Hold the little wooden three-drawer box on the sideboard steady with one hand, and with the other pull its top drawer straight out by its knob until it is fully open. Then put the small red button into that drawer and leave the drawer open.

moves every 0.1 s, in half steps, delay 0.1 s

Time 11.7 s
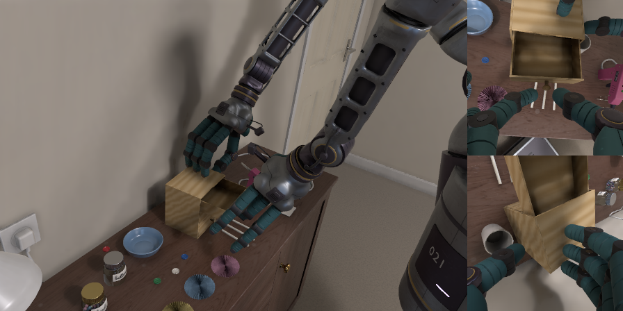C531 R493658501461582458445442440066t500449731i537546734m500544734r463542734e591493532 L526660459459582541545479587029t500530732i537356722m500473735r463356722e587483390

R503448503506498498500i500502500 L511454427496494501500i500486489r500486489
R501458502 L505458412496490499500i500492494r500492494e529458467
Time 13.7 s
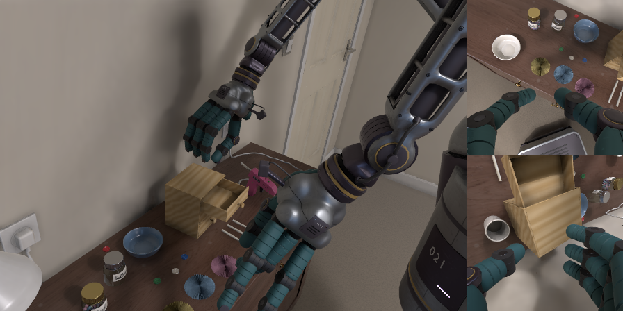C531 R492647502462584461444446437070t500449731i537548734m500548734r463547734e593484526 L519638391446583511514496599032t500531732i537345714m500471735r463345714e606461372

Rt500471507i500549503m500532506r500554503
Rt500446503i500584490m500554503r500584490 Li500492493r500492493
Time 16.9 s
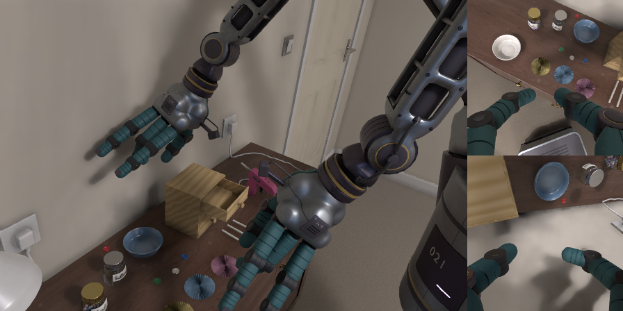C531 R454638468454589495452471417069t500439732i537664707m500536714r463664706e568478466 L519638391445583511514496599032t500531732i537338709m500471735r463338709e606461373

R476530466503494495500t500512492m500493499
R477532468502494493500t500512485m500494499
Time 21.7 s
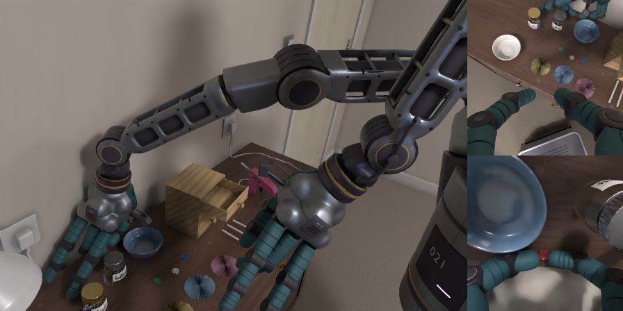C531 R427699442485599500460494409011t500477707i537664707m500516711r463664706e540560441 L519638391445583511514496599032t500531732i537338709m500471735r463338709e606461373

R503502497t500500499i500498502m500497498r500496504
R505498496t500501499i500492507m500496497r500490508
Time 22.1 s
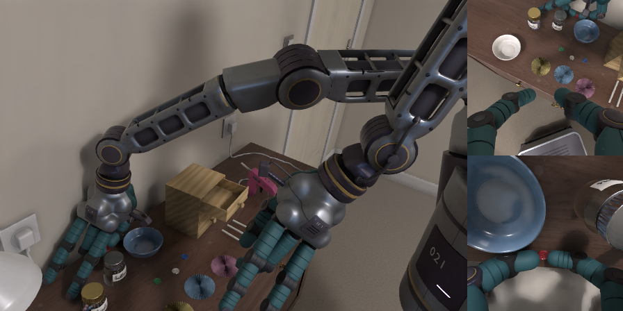C531 R427699441485599500460494409011t500476707i537659711m500515710r463657712e540559441 L519638391446583511514496599032t500531732i537338709m500471735r463338709e606461373

R504480501t500503499i500491507r500490507
R504474499i500493505r500489507
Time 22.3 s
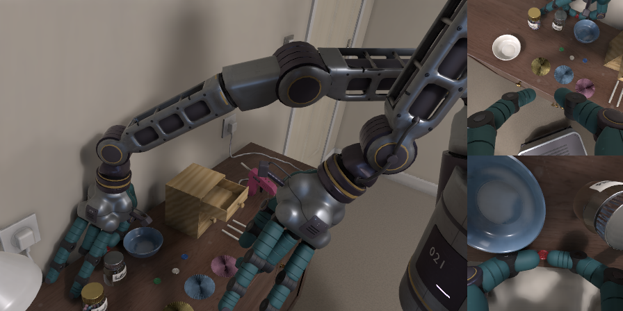C531 R427698441485599500460493409011t500476708i537653716m500515711r463654715e540558441 L519638391446583511514496599032t500531732i537338709m500471735r463338709e606461373

R504470499r500489507
R504466499i500496502r500489507
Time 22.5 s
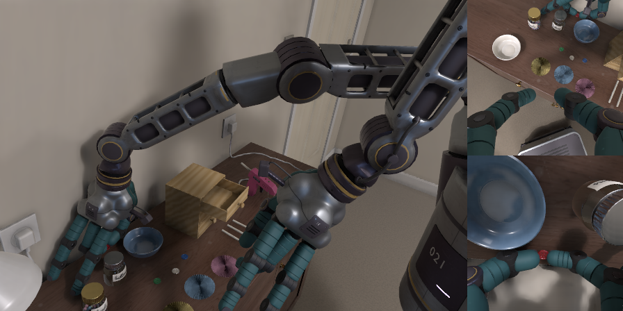C531 R428695441484599499460493409011t500476708i537647721m500515711r463644721e540554441 L519638391445583511514496599032t500531732i537338709m500471735r463338709e606461373

R506460500i500496503r500490506
R508458499i500494503r500492504e501484496
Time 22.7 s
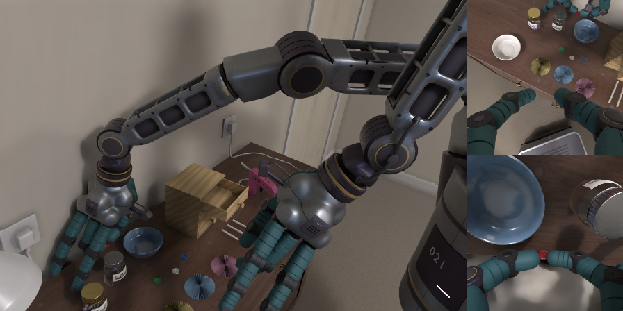C531 R427693441484599499460493409011t500476708i537645722m500515711r463640724e540553441 L519638391446583511514496599032t500531732i537338709m500471735r463338709e606461373

R506462500e501492496
R506474498i500498501r500498501e500506494
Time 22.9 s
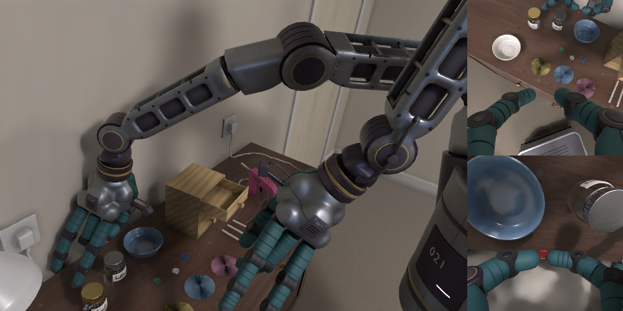C531 R428689442484599499460493409011t500476708i537642724m500515711r463634728e540548440 L519638391446583511514496599032t500531732i537338709m500471735r463338709e606461373

R504486499i500495503e499516496
Re497520505
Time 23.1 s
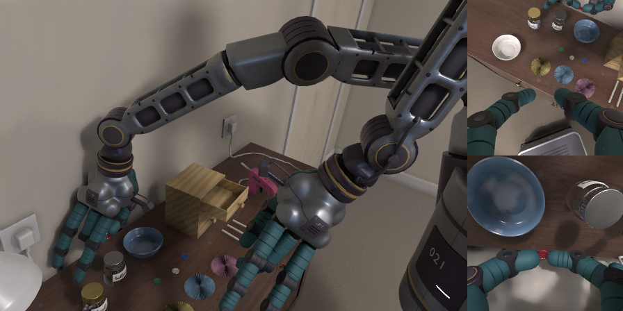C531 R428686442484599499460493409011t500476708i537639725m500515711r463632728e541546439 L519638391446583511514496599032t500531732i537338709m500471735r463338709e606461373

hold
R502494499
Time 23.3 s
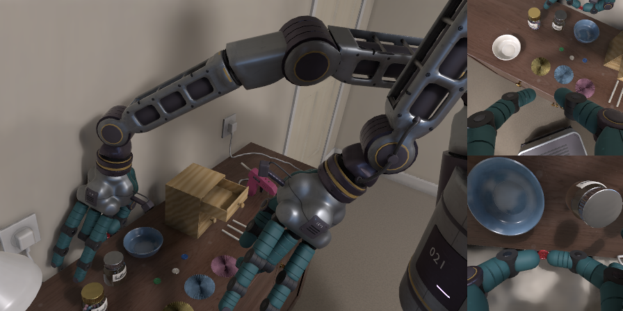C531 R428686441485599499460493409011t500476708i537635728m500515711r463632728e541546439 L519638391446583511514496599032t500531732i537338709m500471735r463338709e606461373

R504492499
R508486497500502500500
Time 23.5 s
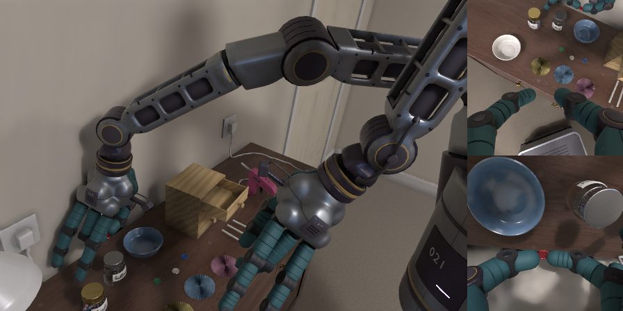C531 R428686442485599499460493409011t500476708i537635728m500515711r463632728e541546439 L519638391446583511514496599032t500531732i537338709m500471735r463338709e606461373

R513476496498502501500
R525460494499504503500
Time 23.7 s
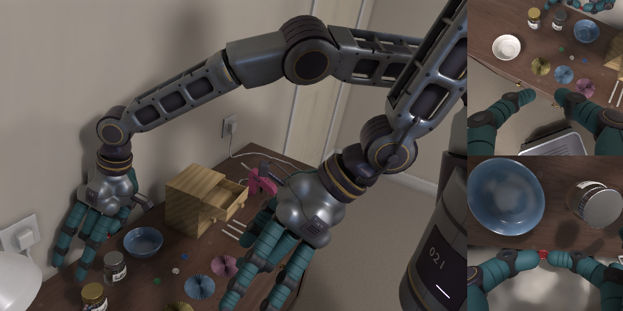C531 R429686441485599499459493409011t500476708i537635728m500515711r463632728e541545439 L519638391446583511514496599032t500531732i537338709m500471735r463338709e606461373

R538444494497506505500
R551426494496508508500
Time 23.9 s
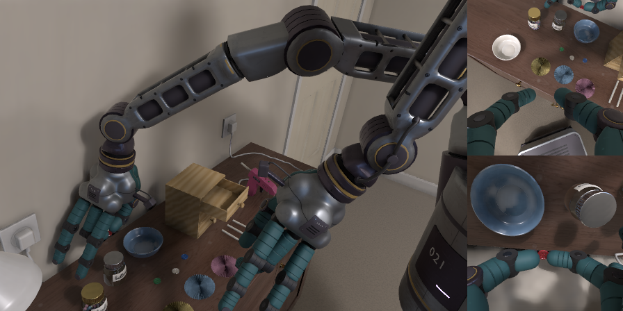C531 R431682441484599499458492410011t500476708i537634728m500515711r463632728e542538439 L519638391446583511514496599032t500531732i537338709m500471735r463338709e606461373

R563414498497508509500e537378486
R573412503497510511500
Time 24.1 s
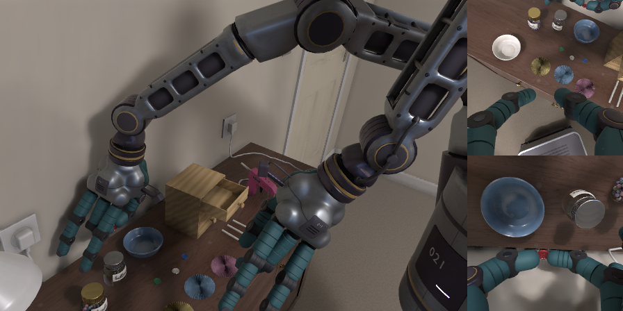C531 R437673440478598497455488411011t500476708i537634728m500515711r463632729e548516437 L519638391446583511514496599032t500531732i537338709m500471735r463338709e606461373

R581418509497510511500
R586428518497510509500
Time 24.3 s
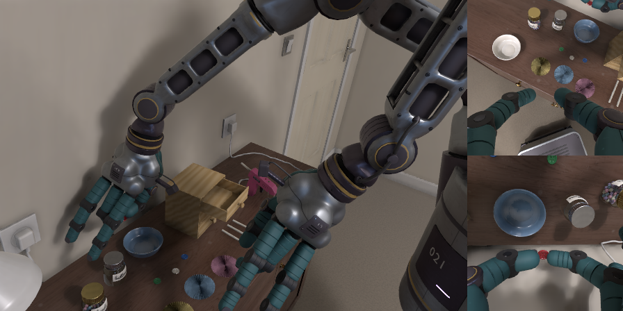C531 R442666440473596497454484413011t500476708i537634728m500515711r463632728e551508437 L519638391446583511514496599032t500531732i537338709m500471735r463338709e606461373

R589438527496510508500
R592450535497510503500
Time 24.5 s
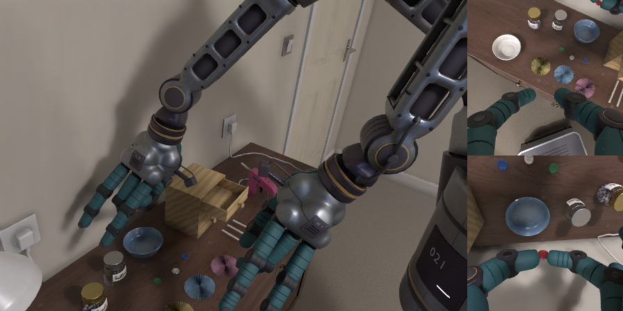C531 R451658442467594497452480415011t500476708i537634728m500515711r463632729e557494440 L519638391446583511514496599032t500531732i537338709m500471735r463338709e606461373

R594460541497510497500
R595470546497512491500
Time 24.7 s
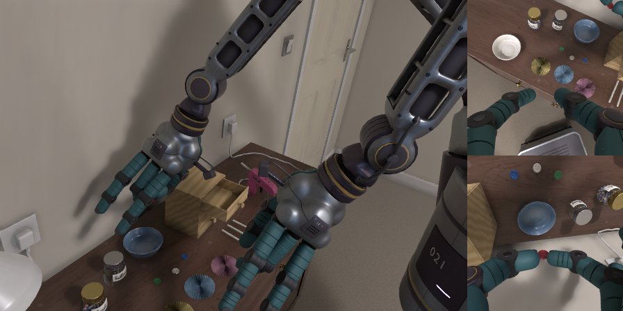C531 R461652446463593497449477417011t500476708i537634728m500515711r463632729e564484446 L519638391446583511514496599032t500531732i537338709m500471735r463338709e606461373

R595480551497512484500
R594490553497510478500e520478510
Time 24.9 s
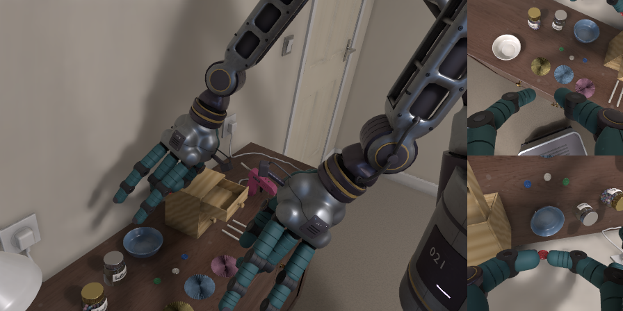C531 R471649451464593497446476420011t500476708i537634728m500515711r463632728e569477451 L519638391446583511514496599032t500531732i537338709m500471735r463338709e606461373

R592498554498508473500e511488503
R591504552497508472500e501498502
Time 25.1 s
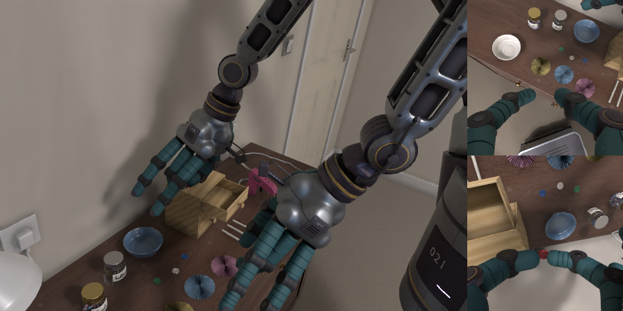C531 R481648456469595497441478422011t500476708i537634728m500515711r463632729e572473454 L519638391446583511514496599032t500531732i537338709m500471735r463338709e606461373

R586508549496510470500e494506502
R575510541495508472500e487512500
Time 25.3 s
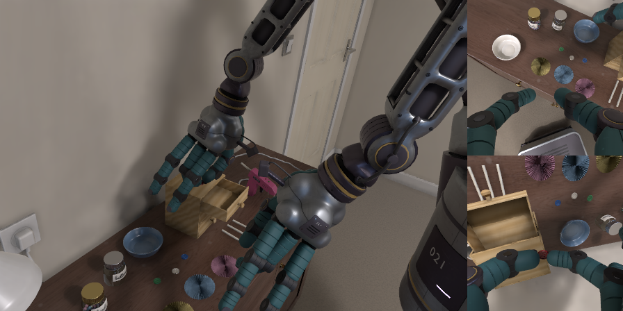C531 R491649462478597496438482424011t500476708i537634728m500515711r463632728e574472456 L519638391446583511514496599032t500531732i537338709m500471735r463338709e606461373

R561510532497506478500e485514499
R543506522499504484500
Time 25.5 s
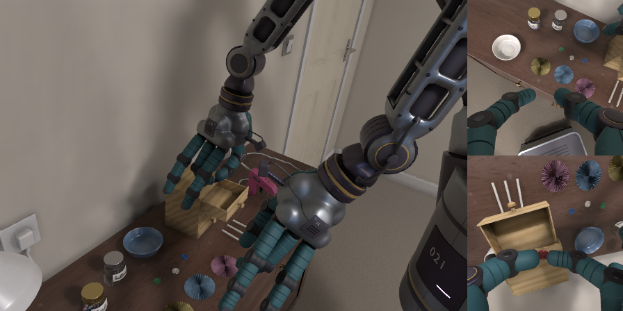C531 R500650467486599494434487426011t500476708i537634728m500515711r463632729e574472458 L519638391446583511514496599032t500531732i537338709m500471735r463338709e606461373

R528504514501504489500
R515500506
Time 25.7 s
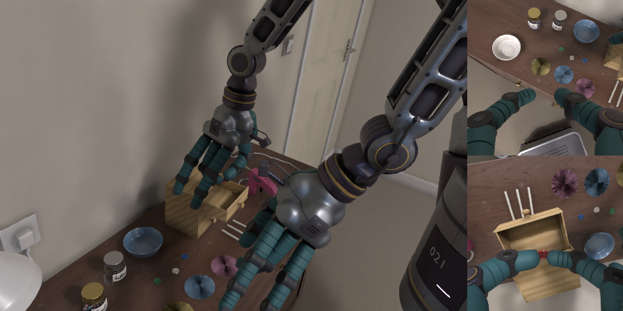C531 R506651469492599493432490427011t500476708i537634728m500515711r463632729e574472459 L519638391446583511514496599032t500531732i537338709m500471735r463338709e606461373

hold
hold
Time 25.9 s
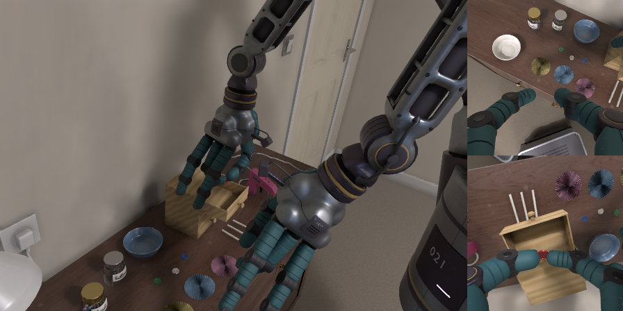C531 R506652470493600493431491428011t500476708i537634728m500515711r463632729e573472459 L519638391446583511514496599032t500531732i537338709m500471735r463338709e606461373

hold
R501502497
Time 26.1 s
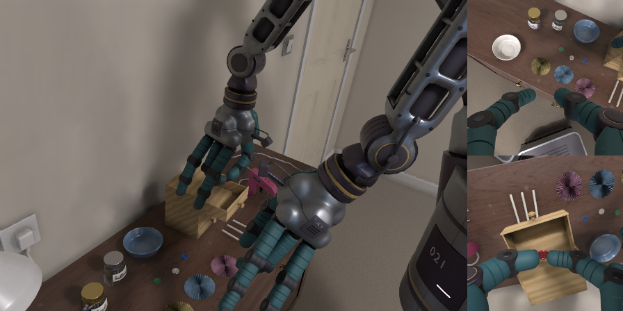C531 R507652470494600494431491428011t500476708i537634728m500515711r463632729e573472458 L519638391446583511514496599032t500531732i537338709m500471735r463338709e606461373

R501508497
R501518497
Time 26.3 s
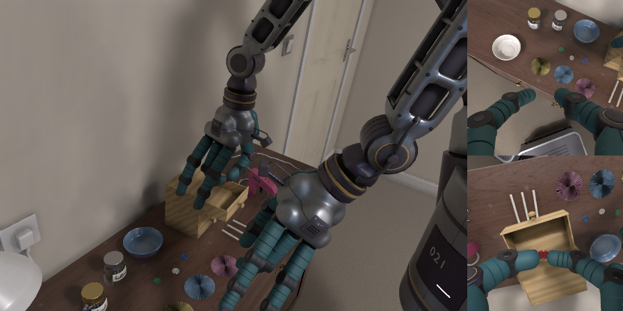C531 R506652470494600494431491428011t500476708i537634728m500515711r463632729e572473458 L519638391445583511514496599032t500531732i537338709m500471735r463338709e606461373

R501524497t500504498i500499500m500496499
R501532497
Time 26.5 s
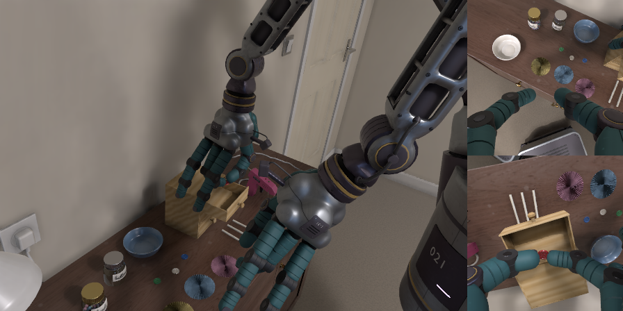C531 R506655470494600494431492428011t500476708i537634728m500515711r463632729e570475458 L519638391445583511514496599032t500531732i537338709m500471735r463338709e606461373

R501536497i500498500m500496498
R501534497
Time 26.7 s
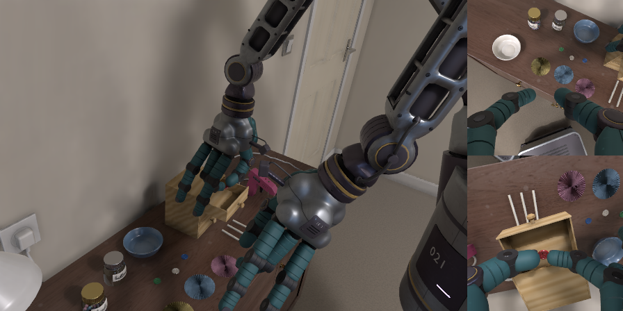C531 R506659470495600494431492428010t500477708i537633728m500516712r463632729e568478459 L519638391445583511514496599032t500531732i537338709m500471735r463338709e606461373

R502528499
R503522497
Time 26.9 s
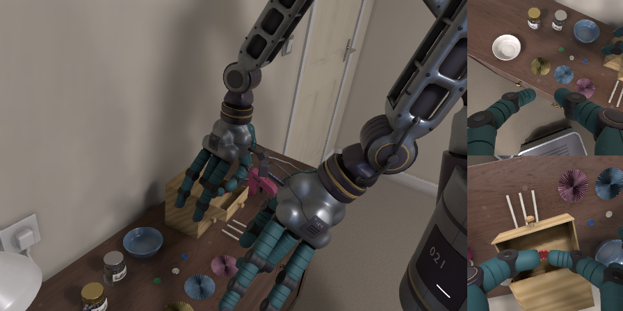C531 R506663470495600494431492428010t500477708i537632728m500516712r463632729e567480459 L519638391445583511514496599032t500531732i537338709m500471735r463338709e606461373

R503514497
R504508499
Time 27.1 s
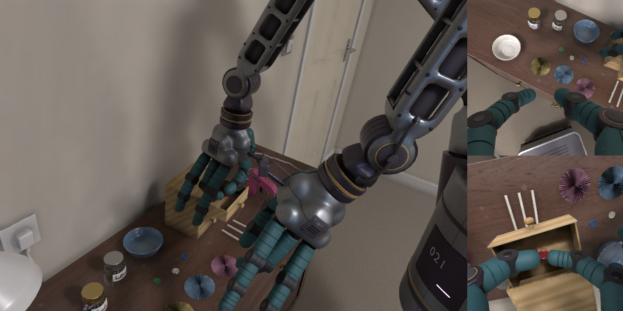C531 R506666469494600494431492428010t500477708i537632728m500516712r463632729e565482460 L519638391445583511514496599032t500531732i537338709m500471735r463338709e606461373

hold
hold
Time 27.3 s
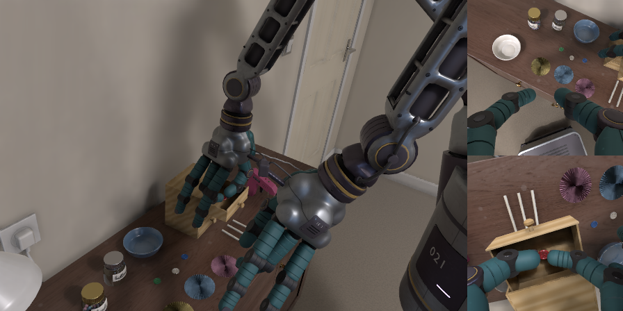C531 R506667469494600494431492428010t500477708i537632728m500516712r463632729e564482460 L519638391445583511514496599032t500531732i537338709m500471735r463338709e606461373

R501496497
hold
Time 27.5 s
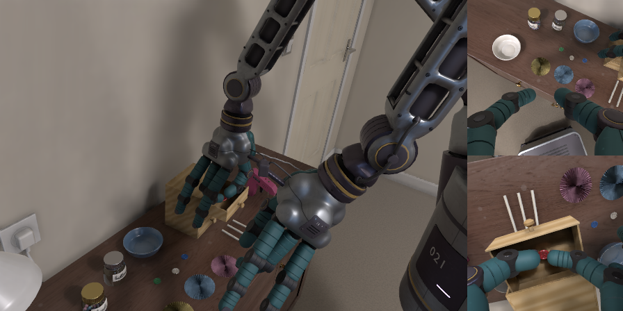C531 R506667469494600494431491428010t500477708i537632728m500516712r463632729e564482460 L519638391446583511514496599032t500531732i537338709m500471735r463338709e606461373

hold
Rt500502499m500497498
Rt500501499m500499499
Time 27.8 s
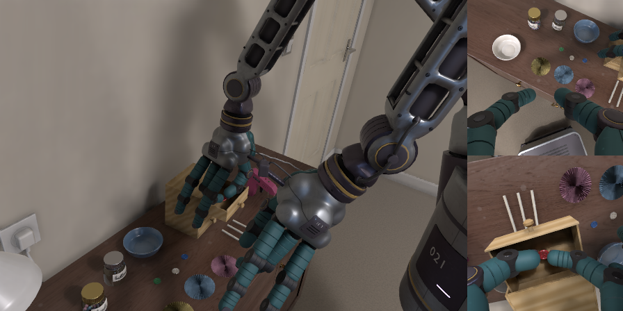C531 R506667469494600494431491428010t500477708i537632728m500516712r463632729e564483460 L519638391446583511514496599032t500531732i537338709m500471735r463338709e606461373

Rt500499500m500501500
Rt500498500m500502500
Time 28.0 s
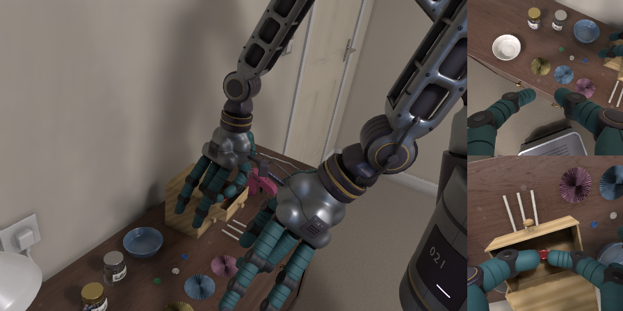C531 R506667469494600494431491428011t500477708i537632728m500516712r463632729e564483460 L519638391446583511514496599032t500531732i537338709m500471735r463338709e606461373

Rt500497500m500502500
Rt500498500i500512493m500505499r500512493
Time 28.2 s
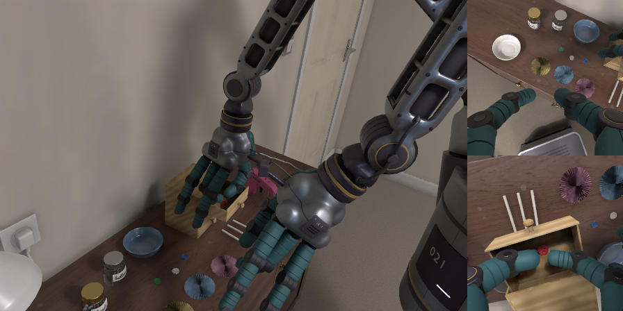C531 R506667469494600494431491428013t500476708i537632728m500517712r463632729e564483460 L519638391446583511514496599032t500531732i537338709m500471735r463338709e606461373

Rt500501500m500505500
Rm500505500
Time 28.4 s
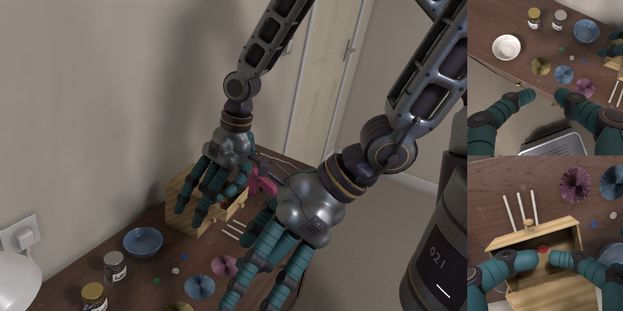C531 R506667469494600494431491428015t500475708i537638725m500518711r463638725e564482460 L519638391446583511514496599032t500531732i537338709m500471735r463338709e606461373

Rm500504501
R502494499m500504501
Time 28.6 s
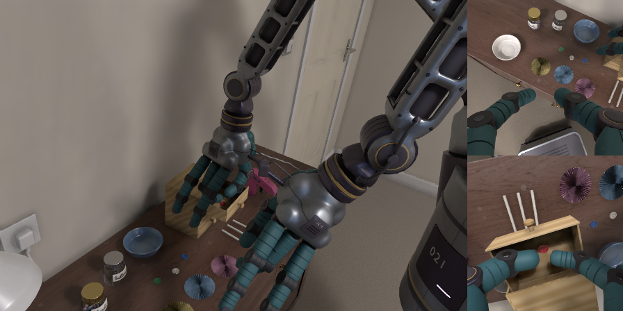C531 R506667469494600494431491428016t500476708i537643722m500520711r463643722e565482461 L519638391446583511514496599032t500531732i537338709m500471735r463338709e606461373

R502490499
R503484497
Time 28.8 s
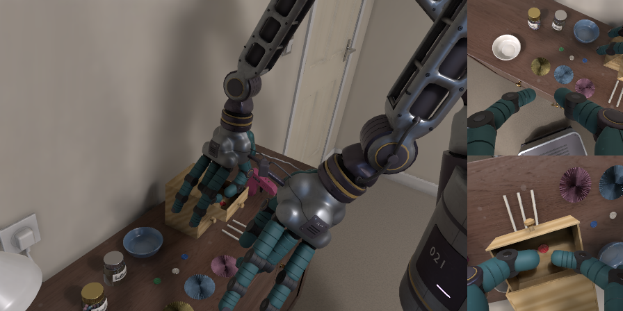C531 R506666469494600494431491428019t500476708i537643722m500523711r463643722e565482461 L519638391446583511514496599032t500531732i537338709m500471735r463338709e606461373

R503474497i500510494m500498499r500510493
R502460499i500513491r500514491
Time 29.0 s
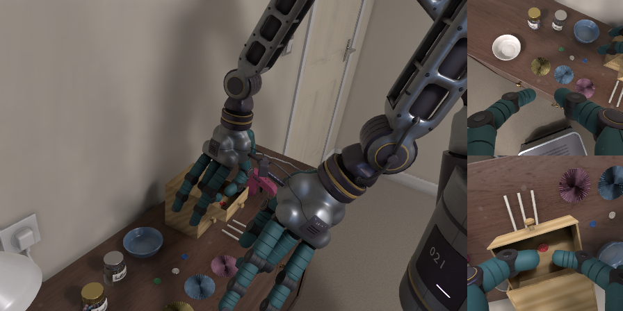C531 R506665469494600493431491428019t500476708i537644721m500524712r463644722e565481461 L519638391446583511514496599032t500531732i537338709m500471735r463338709e606461373

R502450499t500496500i500514490m500501499r500514490
R506438500500500500500t500491500i500511491m500508500r500510492e528470482
